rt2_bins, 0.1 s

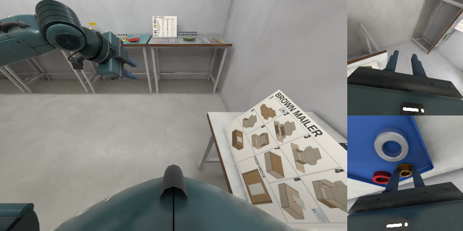R 306 -809 24, -11 -44 -89, 97 -23 0, 33. L 521 147 349, 66 -30 -69, 73 4 68, 35. Base. Head 0 45. Camera 110 1 530, 71 0 -71, 0 -100 0

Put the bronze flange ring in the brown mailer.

0 128 128 133 128 128 128 254 128 128 128 128 128 128 173 128 128 128 128 128
